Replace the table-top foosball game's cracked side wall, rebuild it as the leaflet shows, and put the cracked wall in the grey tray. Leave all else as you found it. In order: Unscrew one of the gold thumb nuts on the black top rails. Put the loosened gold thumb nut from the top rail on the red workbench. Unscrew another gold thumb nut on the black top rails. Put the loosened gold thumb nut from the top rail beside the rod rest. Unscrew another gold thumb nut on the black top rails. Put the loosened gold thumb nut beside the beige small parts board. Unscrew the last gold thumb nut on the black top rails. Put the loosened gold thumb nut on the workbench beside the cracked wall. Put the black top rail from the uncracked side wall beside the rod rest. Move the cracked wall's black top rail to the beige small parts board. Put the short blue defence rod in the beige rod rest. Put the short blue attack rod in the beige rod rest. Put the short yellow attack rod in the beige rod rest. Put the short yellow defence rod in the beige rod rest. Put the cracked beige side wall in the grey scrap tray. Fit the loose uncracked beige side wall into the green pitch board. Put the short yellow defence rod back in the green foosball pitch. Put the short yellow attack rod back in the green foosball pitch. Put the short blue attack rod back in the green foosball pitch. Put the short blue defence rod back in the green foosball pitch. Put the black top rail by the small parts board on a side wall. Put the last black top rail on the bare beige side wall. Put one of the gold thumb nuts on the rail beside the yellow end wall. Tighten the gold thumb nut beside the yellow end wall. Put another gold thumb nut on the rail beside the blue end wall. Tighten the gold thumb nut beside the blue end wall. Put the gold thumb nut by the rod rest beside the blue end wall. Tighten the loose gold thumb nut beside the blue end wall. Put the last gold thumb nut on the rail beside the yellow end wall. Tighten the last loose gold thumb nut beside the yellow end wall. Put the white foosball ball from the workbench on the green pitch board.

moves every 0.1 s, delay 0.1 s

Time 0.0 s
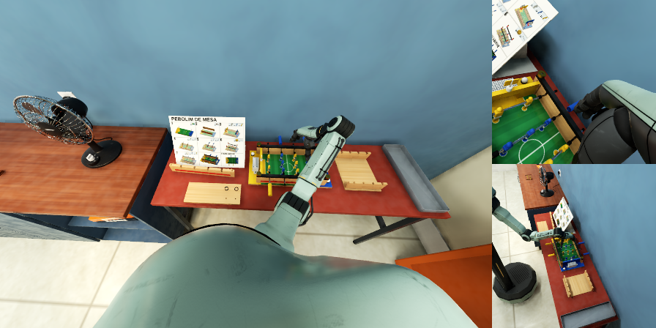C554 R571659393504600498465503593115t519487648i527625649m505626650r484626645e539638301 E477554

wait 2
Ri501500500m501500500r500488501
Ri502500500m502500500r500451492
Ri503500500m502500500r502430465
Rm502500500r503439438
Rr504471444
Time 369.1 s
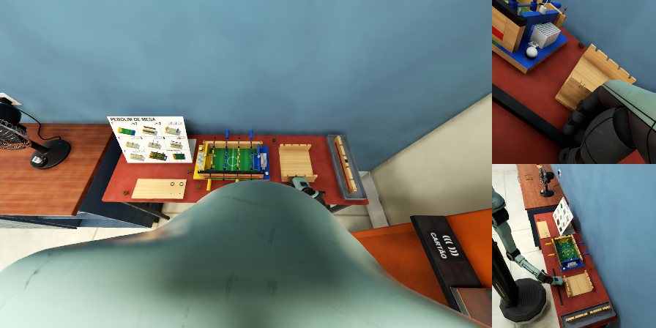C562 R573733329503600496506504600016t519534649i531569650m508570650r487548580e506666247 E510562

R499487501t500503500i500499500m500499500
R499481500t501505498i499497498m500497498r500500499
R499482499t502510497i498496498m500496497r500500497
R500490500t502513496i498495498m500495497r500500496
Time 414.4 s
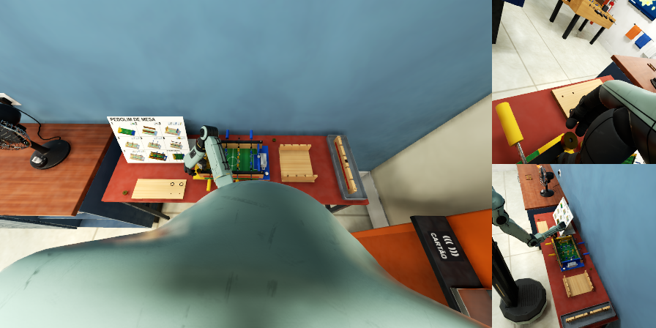C562 R430711351500600505420503440031t519531648i531581650m508580650r487548580e485653292 E510562

R500499500499493499500t500509500i500496500m500494499
R501499499499516499500t500502500i500495500m500495499
R501500499500535500500i500499499m500499499
R501501498500543500500t501505498i499496499m500497499r500500498
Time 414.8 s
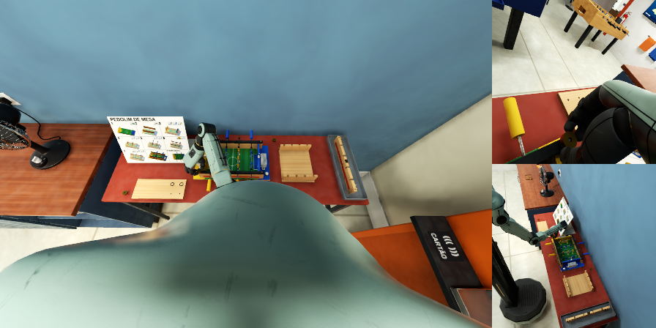C562 R430711351501600504410503456020t519536649i531576650m508573649r487548580e487655288 E510562

R501500499500544500500t502512496i499494498m500495498r500500496
R500500499500542500500t502513496m500494497
R500500499501540500500i499493498m500493497r500500496
R500500499501538500500t502513497r500500497
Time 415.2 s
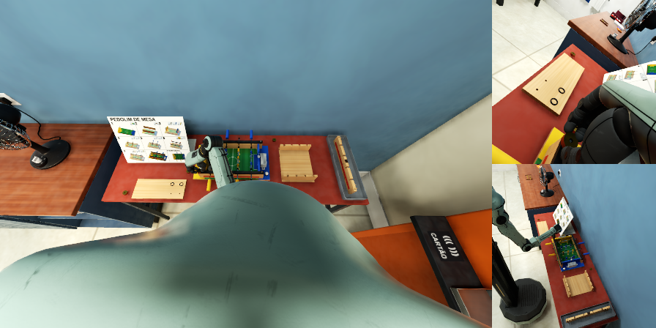C562 R432711352504600502402503518017t519537648i531575649m508573649r487548576e494663270 E510562

R500500499501535500500m499494498r500500497
R499500499501532500500r500501497
R499500499501530500500
R499500499501529500500r500501497
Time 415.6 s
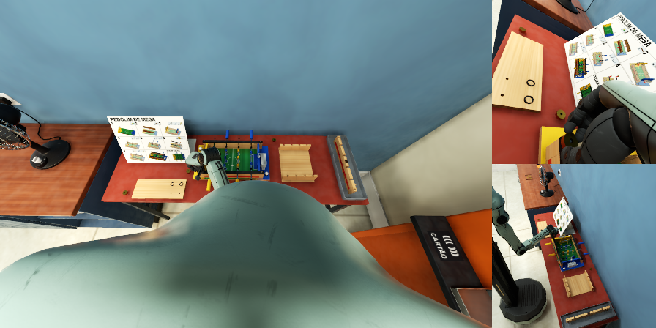C562 R433711353504600500422503563017t518537648i531574649m508572649r487549572e496665258 E510562

R499500499500529500500
R499500499500528500500t503513496r500501497
R499500499501527499500
R499500499501528499500
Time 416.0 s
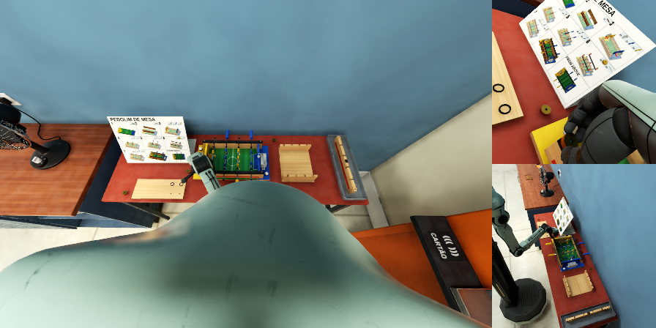C562 R434711352504600498456503590017t518537648i531574649m507572649r487550569e497666253 E510562

R498500499500528500500r500502499
R498501500500528500500
R498501500500529499500
R498500500500530499500
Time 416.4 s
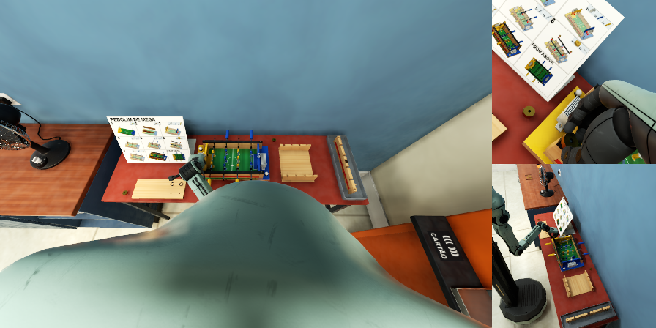C562 R435711352503600497498503600017t518537648i531574649m507572649r487552568e494666255 E510562

R498501500500532499500
R498501500500534499500
R498501500500536499500
R498501500499539499500
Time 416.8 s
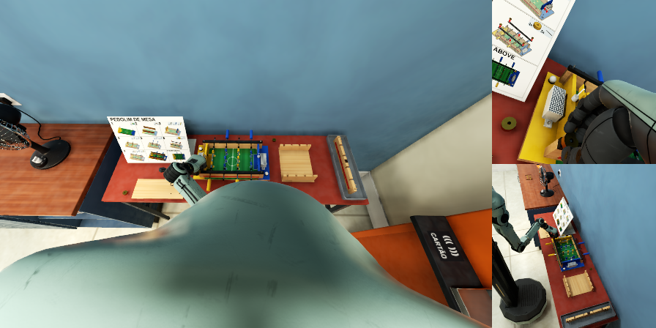C562 R436711350501600496547503588017t518537648i531574649m507572649r487552568e486664261 E510562

R498500500499537499500
R498500500500522499500t505512497
R499500500500507499500
R499500500
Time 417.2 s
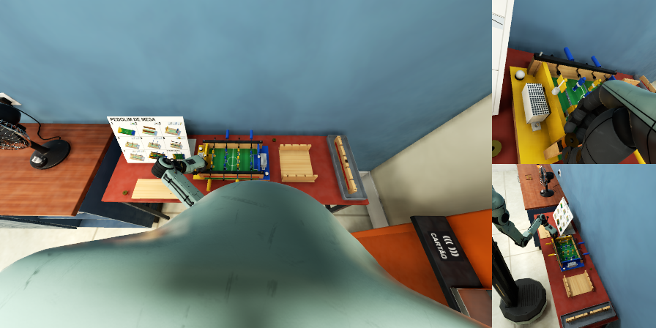C562 R436711349500600496574503567017t518538648i531574649m507573649r487552568e478661267 E510562

hold
R498500501499503500500
R498501501499516500500
R498501500500526500500t503509498i499495499m500495498
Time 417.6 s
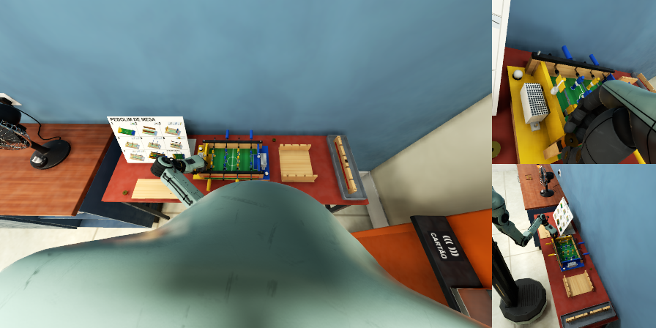C562 R436711349499600495581503559017t518538648i531575649m507573649r487552568e475659270 E510562

R498500500500518500500t501502500i500499500m500499500
Rt500499500i500501500m500501500
R499501500
Rt501499500i500501500
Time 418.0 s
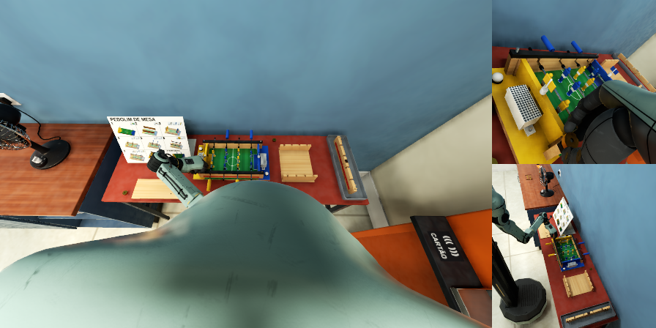C562 R436711348499600496589503545020t517536648i531576650m507575650r487552568e472657273 E510562

Rt501499500i500501500m500500499
Rt501496500i500503500m500503500
Rt501492500i500508500m500509500r500498504
Rt501492500i500508500m500512500r500499506
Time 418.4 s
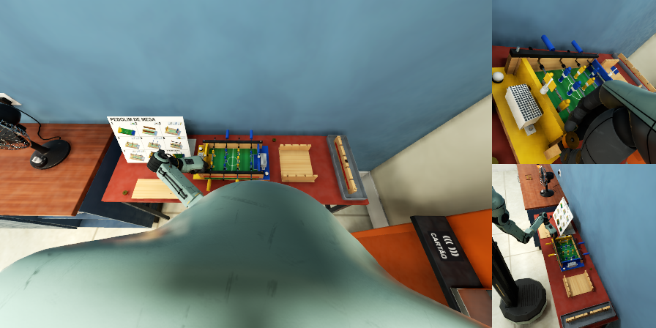C562 R436711348499600495589503545028t518532648i531580650m508579649r487552568e472657273 E510562

Rm500508500r500499506
Rm501502500r500499506
Rt501499501r500498505
Rr500498505
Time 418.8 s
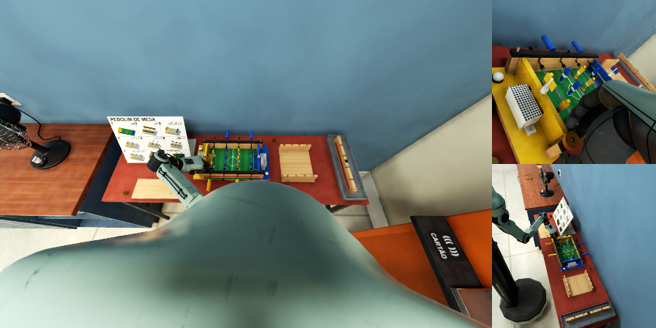C562 R436711348499600495589503545040t519527648i531585650m508586649r487549576e472657273 E510562

hold
hold
R501500500500482500500
R501500500500464500500
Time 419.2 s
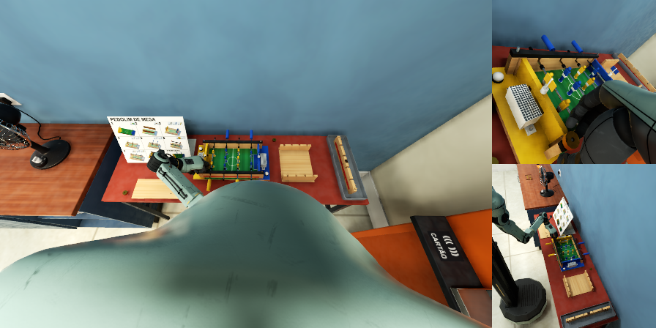C562 R436711349499600495584504555040t520527649i531585650m508585649r487548579e474659271 E510562

R502499499500459500500
R502499499501459500500
R501499499501461501500
R500500500501464501500
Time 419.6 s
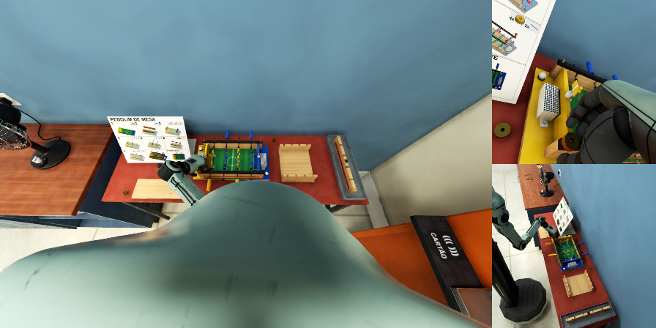C562 R436711351502600495537504593039t520527649i531585650m508585649r487548579e487664260 E510562

R500500501501466501500
R501501500500467501500
R502500500500469501500
R501499500501471501500
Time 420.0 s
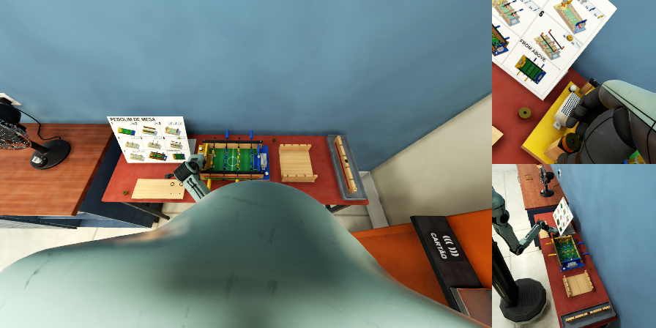C562 R435711352504600496487504599039t520527649i531585650m508585649r487548579e495666254 E510562

R501500500501472500500
R500500501500472500500
R500500501500472501500
R501500500500473501500
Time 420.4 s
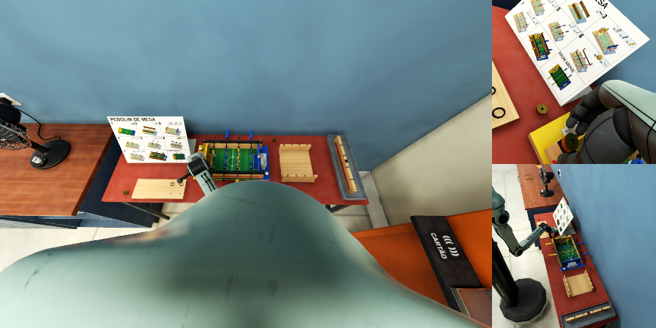C562 R434711353505600499447503585039t520527649i531585650m508585649r487548579e497666254 E510562

R501500500500472501500
R500500500500471501500
R500500501500470500500
R501500501499469500500
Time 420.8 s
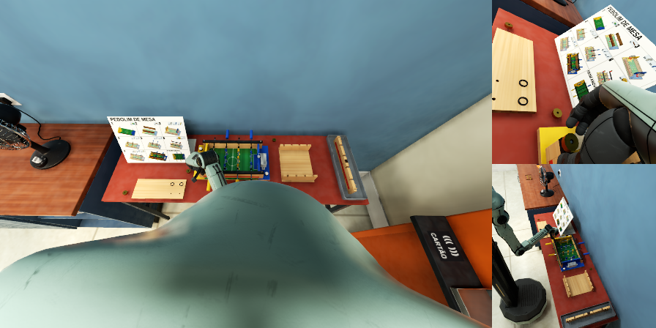C562 R432711353504600502415503553039t520527649i531585650m508585649r487548579e496665260 E510562

R501500501499467500500
R501499501499465500500
R501499501499463500500
R500500501499460500500
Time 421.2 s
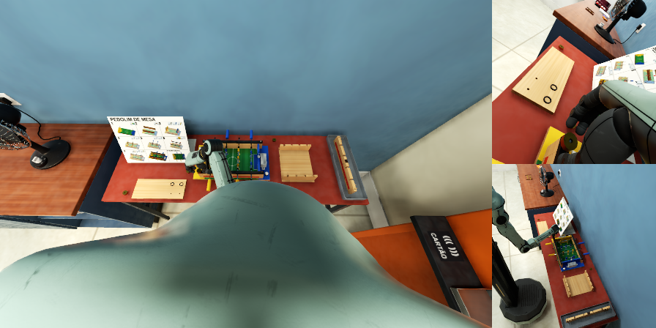C562 R431711352503600504400503503039t520527649i531585650m508585649r487548579e492662274 E510562

R500500501499458499500t500502500i500499500m500499501
R500500501499457499500t500506500i500495500m500496501
R500500500499457499500t500509500i500492500m500492500
R500499500499471499500t500511500i500490500m500490500
